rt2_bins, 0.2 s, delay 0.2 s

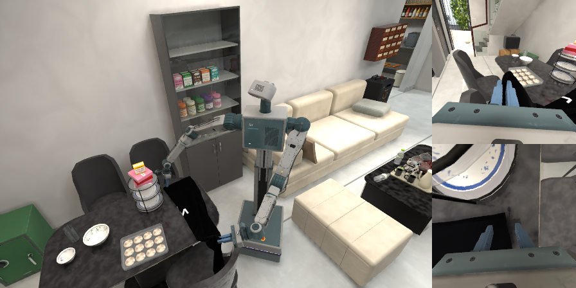R 208 -841 801, 22 -13 -97, -66 -75 -5, 46. L 788 -149 1071, 34 -92 -21, -94 -35 0, 6. Camera 1448 114 2162, -79 -28 -55, -28 96 -8

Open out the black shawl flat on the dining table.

0 129 127 120 129 128 129 149 128 128 128 128 128 128 239
